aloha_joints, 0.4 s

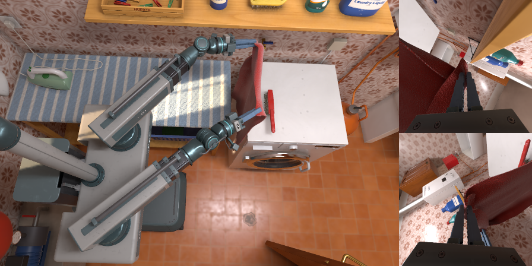R joints -41 14 35 -32 -10 -22, 581 263 514, 80 57 -15, -44 39 -81, 6. L joints 49 32 29 74 -35 -137, 578 582 513, 95 26 -16, 0 51 86, 5. Torso joints 902. Camera 348 -144 1400, 1 33 -95, 100 3 2
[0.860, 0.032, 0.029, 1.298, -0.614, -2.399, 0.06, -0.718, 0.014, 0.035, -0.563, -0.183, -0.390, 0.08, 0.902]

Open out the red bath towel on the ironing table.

[0.861, 0.032, 0.029, 1.305, -0.613, -2.405, 0.00, -0.716, 0.014, 0.035, -0.577, -0.176, -0.375, 0.08, 0.854]
